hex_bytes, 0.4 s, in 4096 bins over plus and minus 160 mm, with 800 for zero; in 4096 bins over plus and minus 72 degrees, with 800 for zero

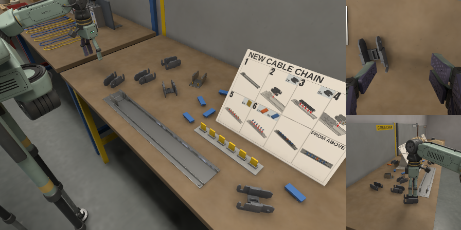R -400 495 992, 0 100 0, -78 0 63, 80. Base. Camera 643, -2 67 74, 100 4 0

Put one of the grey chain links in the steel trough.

7654D0A6C7FA805755557800800800
